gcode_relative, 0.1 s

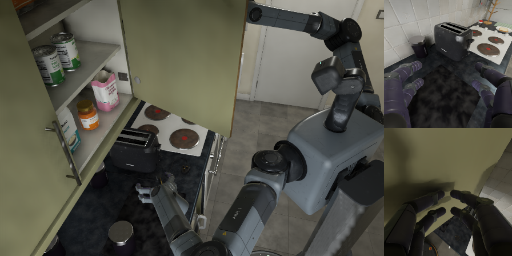R 560 241 773, 14 83 -53, 99 -17 0, 11, tips 22 -16 176, 22 14 176, -22 15 176, -22 -15 176. L 482 458 223, 86 -5 -50, -5 -100 0, 116, tips 22 68 176, 22 -68 176, -22 -68 176, -22 68 176. Camera -300 740 1278, 64 -39 -66, -52 -85 0

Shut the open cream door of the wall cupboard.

T1 G91 G1 X-6.0 Y13.9 Z-0.2 A0.5 B-0.5 C-3.3 S12.7
T1 M100 (thumb) -0.3 1.0 -0.5
T2 G91 G1 X0.2 Y-0.1 Z0.0 A0.0 B0.0 C0.0 S116.3
